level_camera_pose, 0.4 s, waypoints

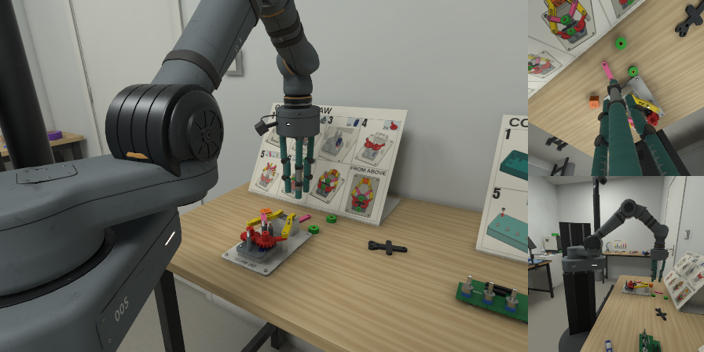R 71 301 738, -1 100 -1, 86 0 -51, 36. Base. Camera 399, -1 34 94, 100 4 0
R518575435499600499586500449036 B500500500

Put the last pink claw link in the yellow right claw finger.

R522587439500600500564500423036
